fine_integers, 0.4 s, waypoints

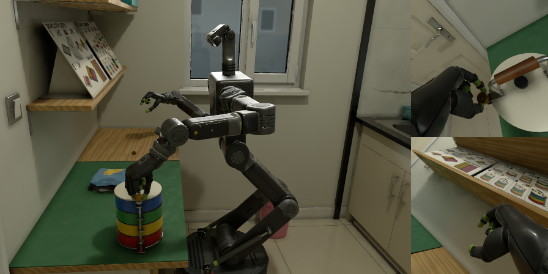R 421 -318 240, 67 47 -57, 47 33 82, 26, tips 15 18 124, 15 75 125, 7 43 74, -10 40 66, -22 39 59. L 384 672 202, 0 0 -100, -96 -26 0, 5, tips 5 -33 124, 25 -61 125, 7 -44 70, -10 -41 62, -22 -40 56. Base. Camera 305 1635 700, -11 -94 -31, -99 11 3
42070,-31817,23971,11352,21861,11374,2572,1495,1842,12449,1541,7516,12540,657,4313,7447,-994,3989,6615,-2169,3934,5927,38450,67158,20161,-24949,19066,-49,466,520,-3325,12434,2544,-6141,12506,667,-4441,6998,-960,-4116,6219,-2150,-4011,5608,0,0,0

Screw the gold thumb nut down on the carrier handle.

42083,-31809,23966,11356,21865,11373,2618,1506,1878,12450,1539,7498,12538,659,4317,7371,-996,3981,6615,-2135,3930,5866,38467,67149,20166,-24944,19076,-48,333,-333,-3359,12448,3226,-6181,12525,664,-4441,7009,-962,-4120,6232,-2122,-4061,5562,-7,14,0
